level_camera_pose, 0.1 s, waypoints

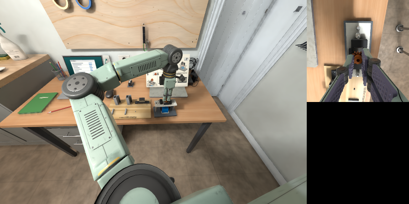R 77 413 454, -1 100 0, 10 0 -99, 14. Base. Camera 553, 0 71 71, 100 0 0
R519603363499600500510500401014 B500500500

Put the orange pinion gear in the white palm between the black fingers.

R519607363500600500510500401010
